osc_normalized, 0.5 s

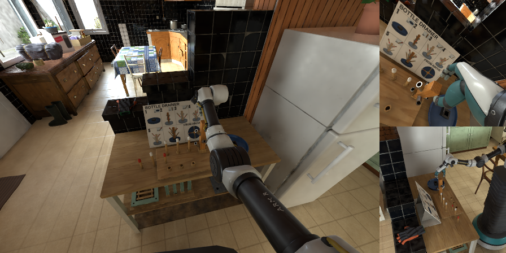R 716 -152 302, -1 0 -100, 99 15 -1, 55, tips 15 12 124, 23 82 125, 7 82 125, -10 40 66, -21 39 59. Base. Head -5 40. Camera 78 -10 789, 76 -7 -65, -9 -100 0

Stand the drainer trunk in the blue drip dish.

[0.021, 0.007, -0.278, 0.001, -0.018, -0.013, 0.18, 0.000, 0.052, 0.000, 0.000, -0.056, 0.000, 0.000, -0.056, 0.000, 0.000, 0.000, 0.000, 0.000, 0.000, 0.000, 0.000, 0.000, 0.000, 0.000, 0.000]
